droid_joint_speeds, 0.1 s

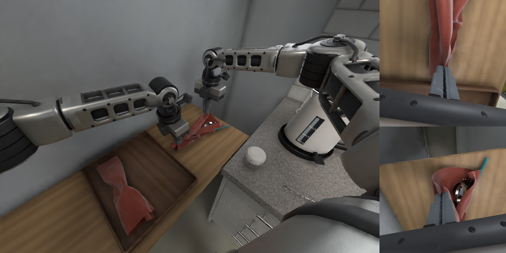R joints 93 42 -105 71 -78 79 -93, 532 -276 65, -5 8 -100, -87 -50 1, 2. L joints 84 -2 -94 75 -96 76 5, 432 -112 51, 4 -13 -99, -96 -29 0, 2. Torso joints 478. Base. Head -22 45. Camera 116 -31 444, 66 -27 -71, -37 -93 0

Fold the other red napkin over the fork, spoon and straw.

[-0.13, -0.18, 0.02, -0.25, 0.01, -0.03, -0.27, 1.00, -0.03, 0.00, -0.03, 0.00, -0.02, -0.03, 0.01, 1.00, 0.000, 0.000, 0.000, 0.00, 0.00, 0.00]
